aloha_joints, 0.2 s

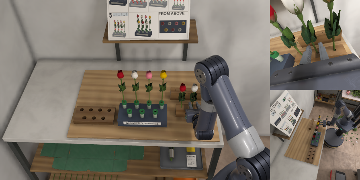R joints 10 57 122 28 -72 -1, 489 -178 906, 75 -59 -29, -62 -79 0, 24. Torso joints 529. Base. Camera -80 624 2014, 55 -42 -72, -65 -76 -5
[0.177, 0.992, 2.130, 0.491, -1.257, -0.011, 0.22, 0.529, 0.000, 0.000, 0.000]

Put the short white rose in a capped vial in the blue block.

[0.197, 0.988, 2.107, 0.474, -1.231, -0.023, 0.22, 0.529, 0.000, 0.000, 0.000]
